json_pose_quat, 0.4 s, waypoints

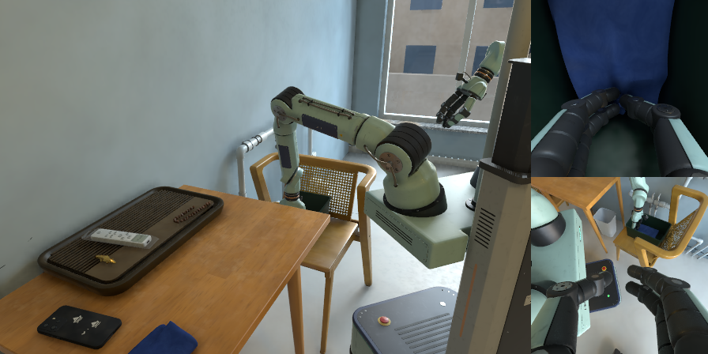R 325 -158 972, 7 60 -80, 96 -26 -11, 23, tips 0 -23 176, 15 22 178, -15 21 178. L 545 362 477, 0 0 -100, -70 -71 0, 0, tips 0 12 178, 15 -9 179, -15 -10 179. Camera -782 873 1384, 87 -26 -41, -30 -95 -4
{"right": {"position": [0.325, -0.158, 0.972], "rotation": [0.234, -0.763, -0.563, -0.216], "gripper": 0.023, "thumb": [0.000, -0.023, 0.176], "index": [0.015, 0.022, 0.178], "middle": [-0.015, 0.021, 0.178]}, "left": {"position": [0.545, 0.362, 0.477], "rotation": [0.001, 0.925, -0.381, -0.002], "gripper": 0.000, "thumb": [0.000, 0.012, 0.178], "index": [0.015, -0.009, 0.179], "middle": [-0.015, -0.010, 0.179]}}

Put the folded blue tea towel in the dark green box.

{"right": {"position": [0.326, -0.158, 0.972], "index": [0.015, 0.023, 0.178]}, "left": {"position": [0.547, 0.362, 0.483], "rotation": [0.001, 0.925, -0.381, -0.003], "thumb": [0.000, 0.000, 0.173], "index": [0.015, -0.002, 0.176], "middle": [-0.015, -0.003, 0.175]}}
